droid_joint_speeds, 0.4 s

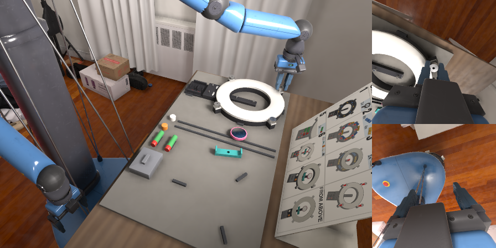R joints -2 -34 86 0 -52 2, 137 -214 553, 0 0 -100, 0 -100 0, 94. L joints 30 52 29 0 -81 80, 616 522 820, 0 -1 -100, 94 34 0, 21. Torso joints 659. Base. Camera 658 -408 1393, -32 65 -69, 88 47 3

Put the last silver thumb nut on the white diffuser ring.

[-0.01, 0.00, 0.00, 0.00, 0.00, 0.02, 0.00, 0.00, 0.05, -0.13, 0.00, 0.08, 0.00, 1.00, 0.000, 0.000, 0.000, 0.000]
